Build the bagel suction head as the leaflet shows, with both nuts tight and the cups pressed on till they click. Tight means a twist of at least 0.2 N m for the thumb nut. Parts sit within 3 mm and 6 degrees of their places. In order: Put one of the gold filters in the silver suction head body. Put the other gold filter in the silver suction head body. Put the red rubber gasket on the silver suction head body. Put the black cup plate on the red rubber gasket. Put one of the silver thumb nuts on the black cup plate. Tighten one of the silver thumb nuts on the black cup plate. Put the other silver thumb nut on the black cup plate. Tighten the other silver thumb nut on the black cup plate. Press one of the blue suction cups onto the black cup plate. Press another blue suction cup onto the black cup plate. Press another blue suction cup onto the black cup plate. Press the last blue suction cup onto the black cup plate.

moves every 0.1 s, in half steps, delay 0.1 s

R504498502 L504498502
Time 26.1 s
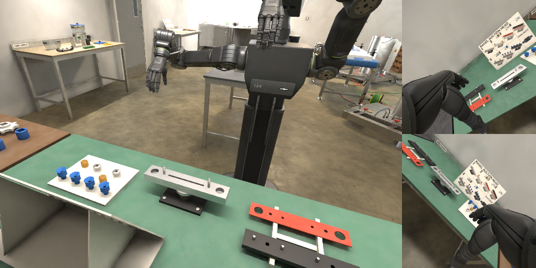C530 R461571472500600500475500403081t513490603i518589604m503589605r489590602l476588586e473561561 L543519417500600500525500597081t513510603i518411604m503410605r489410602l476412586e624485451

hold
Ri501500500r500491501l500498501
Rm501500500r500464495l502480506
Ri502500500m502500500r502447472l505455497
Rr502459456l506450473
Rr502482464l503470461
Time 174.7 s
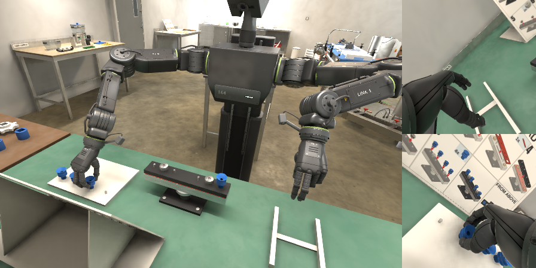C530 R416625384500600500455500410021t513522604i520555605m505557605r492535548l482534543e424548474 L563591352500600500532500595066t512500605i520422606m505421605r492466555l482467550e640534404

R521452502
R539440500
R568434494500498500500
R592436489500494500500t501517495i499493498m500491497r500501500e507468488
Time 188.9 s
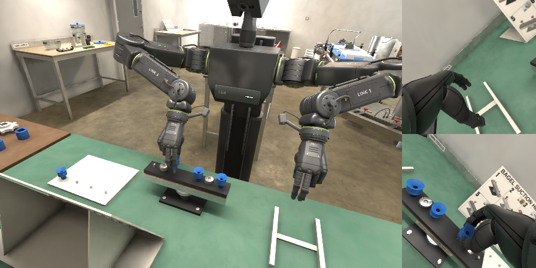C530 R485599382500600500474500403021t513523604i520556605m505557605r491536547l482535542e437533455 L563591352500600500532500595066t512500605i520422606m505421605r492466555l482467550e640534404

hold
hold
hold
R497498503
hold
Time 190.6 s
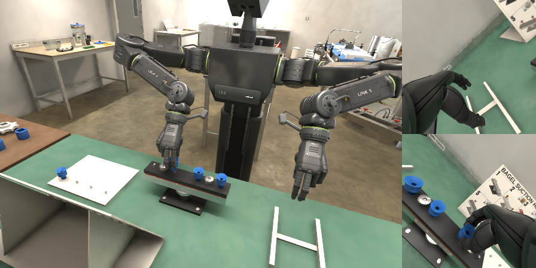C530 R484600382500600500474500403021t513523604i520556605m505557605r491536547l482535542e437534455 L563591352500600500532500595066t512500605i520422606m505421605r492466555l482467550e640534404

R499510502
R501512503t501520493i499490497m500487495
R501516503
R499498502
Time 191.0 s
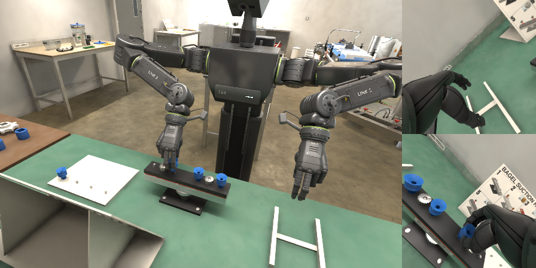C530 R483601382500600499474499403017t512525603i520554604m505555604r491536547l482535542e437535455 L563591352500600500532501595066t512500605i520422606m505421605r492466555l482467550e640534404

R499498502
hold
R501500503
hold
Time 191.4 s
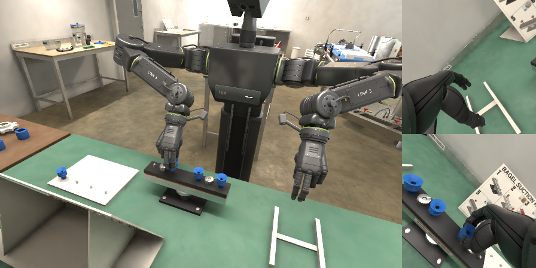C530 R483601382500600500474500403017t512525603i520553604m505555605r491536547l482535542e437535455 L563592352500600500532500595066t512500605i520422606m505421605r492466555l482467550e640534404

hold
R501492503
R501486503
hold
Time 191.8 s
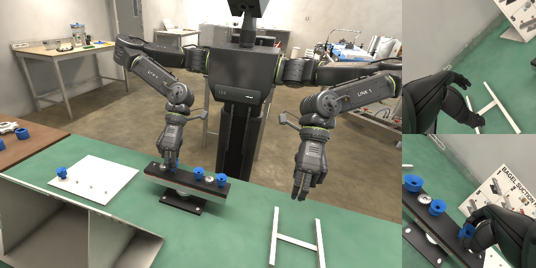C530 R484600382500600500474500403017t512525603i520554604m505555605r491536547l482535542e437535455 L563591352500600500532500595066t512500605i520422606m505421605r492466555l482467550e640534404

R499492502t503521493i498491498
hold
R499498502
hold
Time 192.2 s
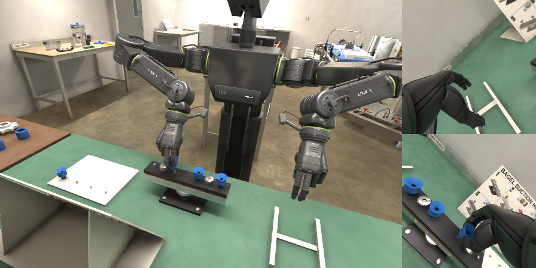C530 R484599382500600500474500403017t512525603i520554605m505556605r491536547l482535542e437534455 L563591352500600500532500595066t512500605i520422606m505421605r492466555l482467550e640534404

hold
R503500503
R505502504
R503506503
R501510503
R500512504
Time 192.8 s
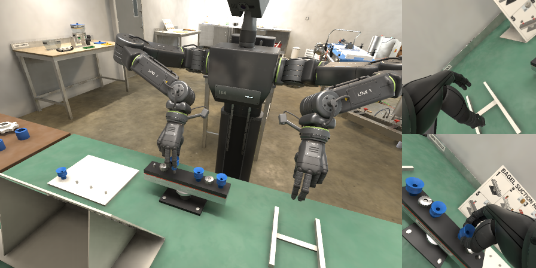C530 R484600382500600500474500403017t512525604i520554605m505556605r491536547l482535542e437534455 L563591352500600500532500595066t512500605i520422606m505421605r492466555l482467550e640534404

R500512504
R498510504
R499510502t504520493i498490497m499486494
R499512502
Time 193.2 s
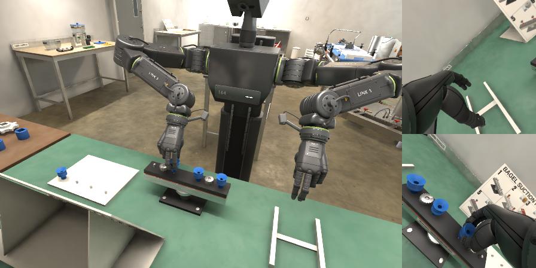C530 R484602382500600500474500403014t513527603i520553605m505554605r491536547l482535542e437535455 L563591352500600500532500595066t512500605i520422606m505421605r492466555l482467550e640534404

R501512503
R499512502
R499512502t500519493i499489497m500488495
hold
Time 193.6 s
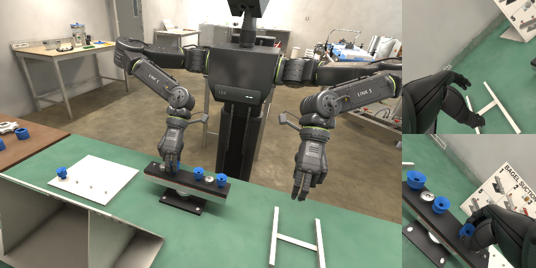C530 R484604382500600500474500403014t515527604i519553605m504553604r491536547l482535542e437537454 L563591352500600500532500595066t512500605i520422606m505421605r492466555l482467550e640534404

R499498502t499518494i499490497m500490496
R501498503t499517494
hold
R501500503i498491497
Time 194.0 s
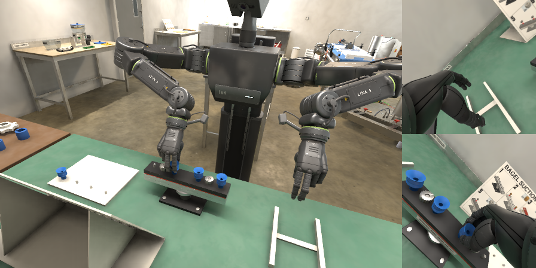C530 R484604382500600500474500403014t514526604i520553605m504553605r491536547l482535542e437537454 L563591352500600500532500595066t512500605i520422606m505421605r492466555l482467550e640534404

hold
hold
R501500503500498500500t499515495i499492497m500491496
R501498503t500506498i500497499m500496498
Rt500499500i500501500m500501500
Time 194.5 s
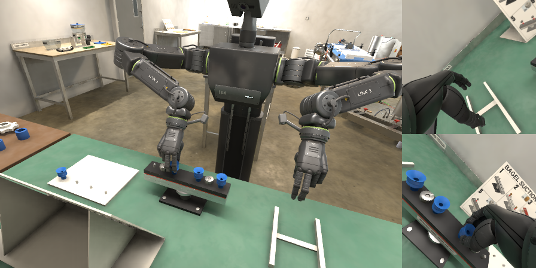C530 R484604382500600500474500403014t514526604i520553605m504553605r491536547l482535542e437537454 L563591352500600500532500595066t512500605i520422606m505421605r492466555l482467550e640534404

R499496502t500499500i500501500
R499494502t500498500i500501500m500502500
R498492504t500498500i500502500m500502500
R491486505t500496500i500505500m500504500
R478482506t499490500i500510500m501510500r500499504l500499503
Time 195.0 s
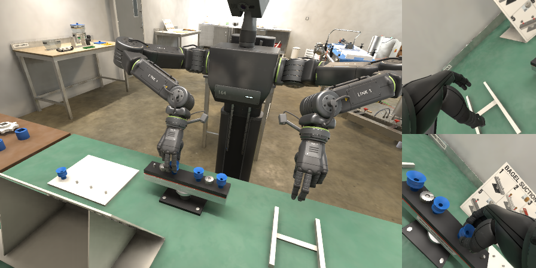C530 R484603382500600500475500403021t514523604i520556605m504556605r491536547l482535542e436536455 L563591352500600500532500595066t512500605i520422606m505421605r492466555l482467550e640534404

R453482508t499488501i500511500m501511500l500499504
R428488510r501499505l500499505
R402496515500504500500r501499504l500499504e464502559
R384502517500508500500r500499504l500499503e461506566
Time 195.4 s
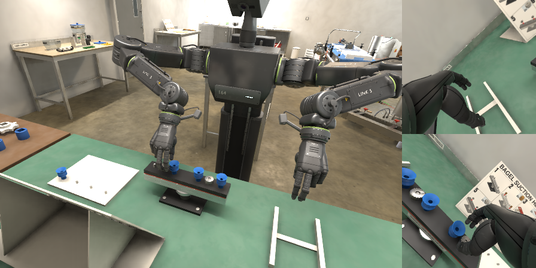C530 R477601383500600500475500403042t513512605i520567606m505567605r491534551l482534546e433536460 L563591352500600500532500595066t512500605i520422606m505421605r492466555l482467550e640534404

R374506515500510500500l500499502e465510566
R372508515500512500500t499500500e469512561
R372512515500514500500e476512555
R372512519500516500500
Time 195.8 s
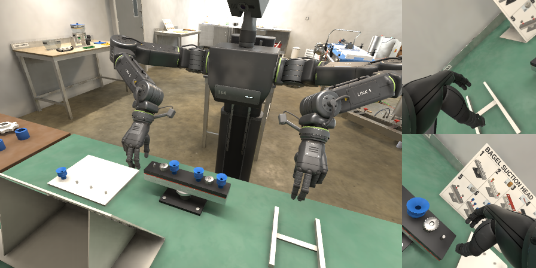C530 R455602385500600500470500405045t513510605i520568605m505568605r491533555l482533549e426537472 L563592352500600500532500595066t512500605i520422606m505421605r492466555l482467550e640534404

R372518519500516500500
R372518519499516502500
R373520517499516502500
R375522518499516502500e493514521
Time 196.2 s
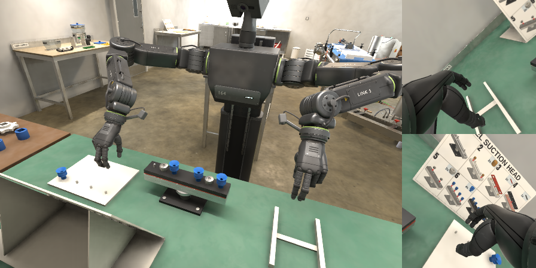C530 R432605388501600500461500408045t512510605i520568605m505568605r491533555l482533550e423541481 L563591352500600500532500595066t512500605i520422606m505421605r492466555l482467550e640534404

R373524517500514500500e496512509
R372528519500514500500e497514501
R377530517499512502500
R384530516499510502500
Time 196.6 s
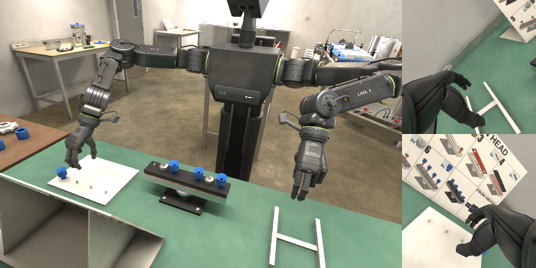C530 R409609391501600500453501412045t512510605i520568605m505568605r491533555l482533550e422543484 L563591352500600500532500595066t512500605i520422606m505421605r492466555l482467550e640534404

R404528511499506502500
R424526509499504502500
R454522506
R475518507
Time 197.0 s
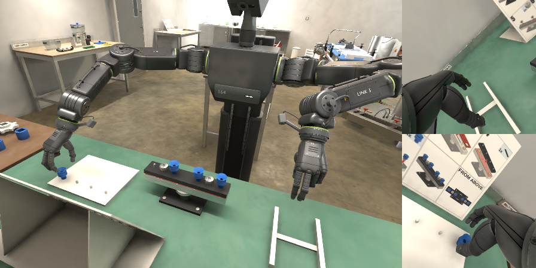C530 R391615393501600500449501414045t512510605i520568605m505568605r491533555l482533550e422547482 L563591352500600500532500595066t512500605i520422606m505421605r492466555l482467550e640533404

R491512505
hold
hold
R502498501
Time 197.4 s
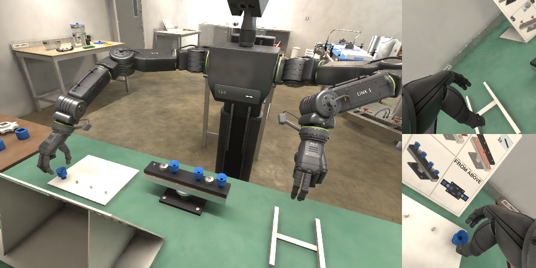C530 R387618393501600500449500414045t512510605i520568605m505568605r491533555l482533550e422549481 L563591352500600500532500595066t512500605i520422606m505421605r492466555l482467550e640533404

hold
R501498503
R503506508
R503514512
R503522512
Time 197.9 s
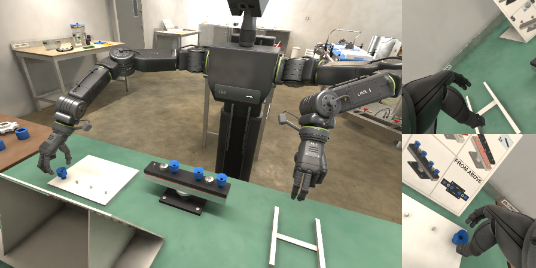C530 R387618394500600500449500414045t512510605i520568605m505568605r491533555l482533550e422549481 L563591352500600500532500595066t512500605i520422606m505421605r492466555l482467550e640533404

R502524510499502502500
R501524507
R500520504
R501512503
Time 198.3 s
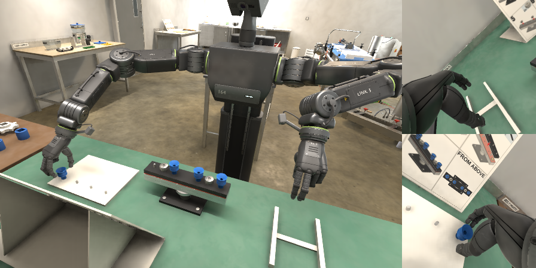C530 R387623395500600500448499415045t512510605i520568605m505568605r491533555l482533550e422551482 L563591352500600500532500595066t512500605i520422606m505421605r492466555l482467550e640533404

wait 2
R501498503
hold
Rt500503500i500497500m501497500
Rt500508500i500492500m501492500
Rt500512500i500488500m500488500
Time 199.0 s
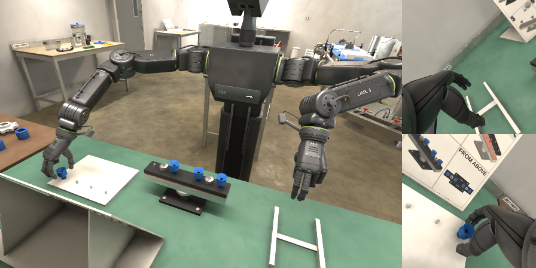C530 R387624395500600500448499415044t512511605i520567605m505567605r491533555l482533550e422552481 L563591352500600500532500595066t512500605i520422606m505421605r492466555l482467550e640533404

Rt500512500i500488500m500488500
Rt500504499i500497499m500498499
Rt501511497i499495498m500496498r500501498l500500499
R504498502t502520493i499491497m499492496r500500497l500500498
